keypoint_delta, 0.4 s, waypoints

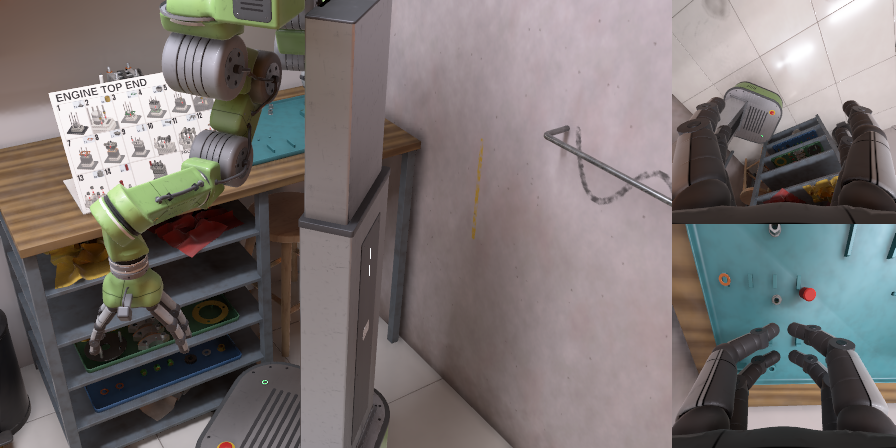R -34 885 2134, -3 100 -5, -82 -5 -57, 8, tips 18 -12 147, 18 12 147, -18 13 146, -18 -13 146. L -312 857 954, 0 100 0, -100 0 -5, 126, tips 18 74 147, 18 -74 147, -18 -74 147, -18 74 147. Base. Camera 1782, 1 54 84, 100 -2 0

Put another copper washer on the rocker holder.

R595530500506498510503501513i500500500m500500500r500500500 L500500500501500500501500500 B500500500
